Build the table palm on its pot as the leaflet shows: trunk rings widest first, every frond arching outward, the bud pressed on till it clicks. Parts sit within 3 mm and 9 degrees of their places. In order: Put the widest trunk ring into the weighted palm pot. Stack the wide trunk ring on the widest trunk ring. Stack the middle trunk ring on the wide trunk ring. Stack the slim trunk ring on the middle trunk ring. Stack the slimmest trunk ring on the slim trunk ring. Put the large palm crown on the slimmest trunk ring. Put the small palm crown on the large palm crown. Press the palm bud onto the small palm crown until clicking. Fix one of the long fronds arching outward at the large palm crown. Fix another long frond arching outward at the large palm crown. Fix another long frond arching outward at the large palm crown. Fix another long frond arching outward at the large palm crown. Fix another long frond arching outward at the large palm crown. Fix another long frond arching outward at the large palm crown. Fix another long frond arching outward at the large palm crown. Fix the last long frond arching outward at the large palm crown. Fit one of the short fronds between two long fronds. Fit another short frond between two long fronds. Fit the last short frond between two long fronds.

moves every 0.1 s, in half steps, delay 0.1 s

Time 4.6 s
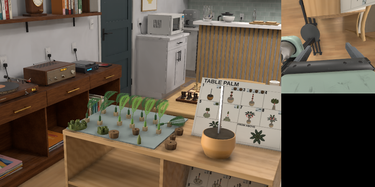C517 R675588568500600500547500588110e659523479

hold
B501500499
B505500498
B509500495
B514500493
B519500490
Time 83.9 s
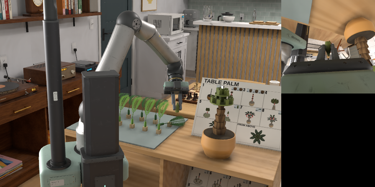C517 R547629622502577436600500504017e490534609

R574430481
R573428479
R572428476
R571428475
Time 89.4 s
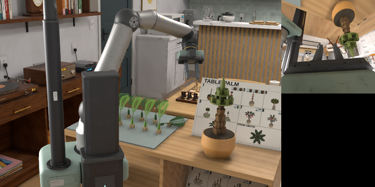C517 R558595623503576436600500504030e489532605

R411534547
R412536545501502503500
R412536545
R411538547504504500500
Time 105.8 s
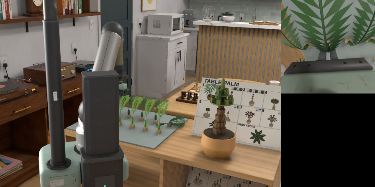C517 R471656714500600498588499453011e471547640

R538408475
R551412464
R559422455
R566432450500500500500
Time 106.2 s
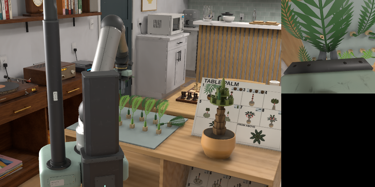C517 R479636709499600498588500453011e472538629

R570438447500502500500
R572442444
R573448442
R574452440
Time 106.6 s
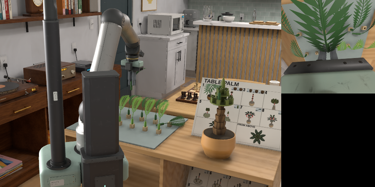C517 R494621697499600499588500452011e473531616

R577456439
R577458438501502498500
R578460436
R578464436
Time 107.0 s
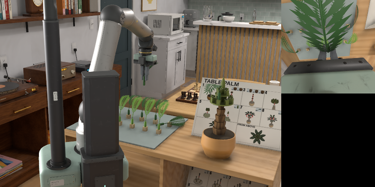C517 R511611684500600499588500452011e474528605

R578468436
R579468434
R580470432500502500500
R580472432
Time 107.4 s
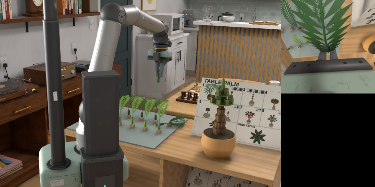C517 R529603669500600499588500452011e475526599

R580474432
R580476432499502497500e522502485
R579480431
R580480430
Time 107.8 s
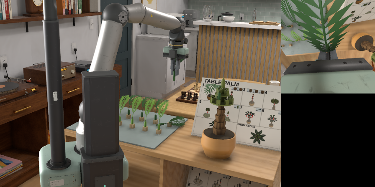C517 R546597654500600499587500451011e478526596

R581482430
R581484430500502500500
R580488430
R580490430
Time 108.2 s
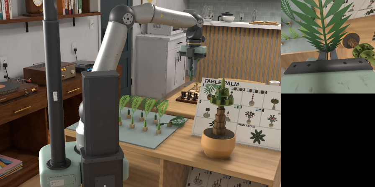C517 R564593638500600499587500450011e485528594

R581494428
R580498425
R576504428
R568514434501500498500
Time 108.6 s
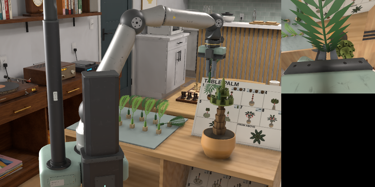C517 R582592622500600499586500450011e496532594

R554524443
R532530463
R513530484
R503518495
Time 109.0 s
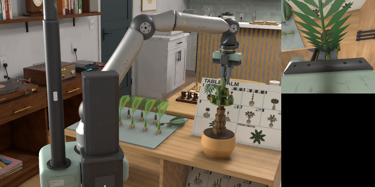C517 R594596609500600500586500450011e505536592

R501506498
hold
R499500502
hold
hold
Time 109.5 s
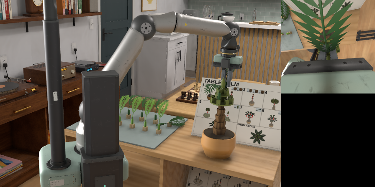C517 R594599609500600500586500450011e505536592

R502502501
R501506503503502499500
R501510503
R500510500
R500510500
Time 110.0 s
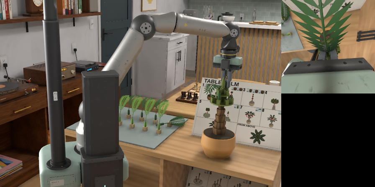C517 R594600609501600501586500449011e505536592

R500510500
R500510500
R500510500
R500510500
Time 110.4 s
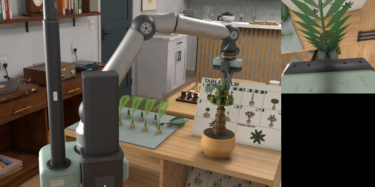C517 R594602609501600501586500449011e505536592

R500510500
R500510500
R500510500
R500508500
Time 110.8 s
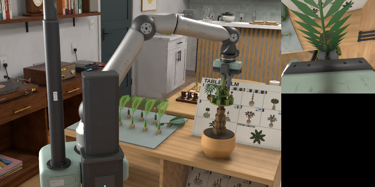C517 R594605609501600501586500449011e505536592

hold
hold
hold
R500500500501500498514
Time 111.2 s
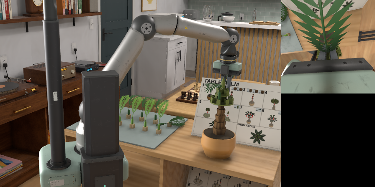C517 R594606609501600501586500449011e505537592

R500500500501500498506
R500500500500500500500
hold
R500496500
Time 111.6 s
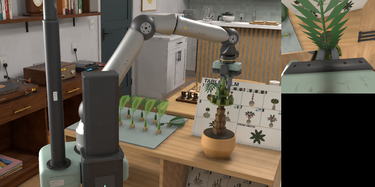C517 R594606609501600501586500449017e505536592

R500476500
R500456500
R495440497
R488432500
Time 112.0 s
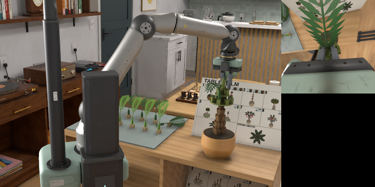C517 R594601609501600501586499449017e505536592

R482428520
R479434548497498501500
R473464574496498503500e497502519
R471496591
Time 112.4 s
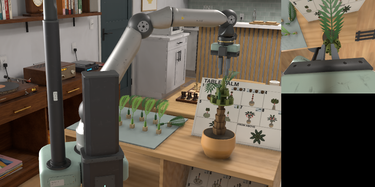C517 R591585614501600500586499449017e502535593

R468520592496498503500
R464534592496498503509
R462544586497498501500
R460548581497498501500
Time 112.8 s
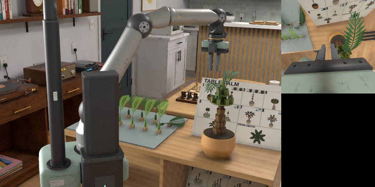C517 R583588634499600498587499450025e501536599

R454552575498498504500
R451556573498498504500
R448558570497498501500
R446560566497498501500
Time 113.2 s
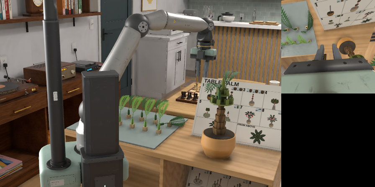C517 R574600651498600496588500452026e498536606

R444562561499498502500
R442562555
R439562553
R436564550
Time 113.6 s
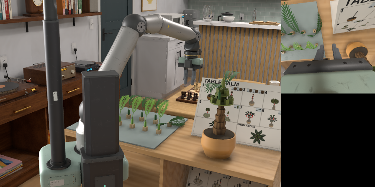C517 R561614665497600494588500453026e495537611

R436566547
R433566543
R431568538
R431570535
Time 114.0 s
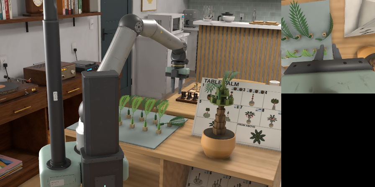C517 R547628676497600494588500453026e491537616

R431570531e493510521
R433570527
R442570523500500500500
R451568519
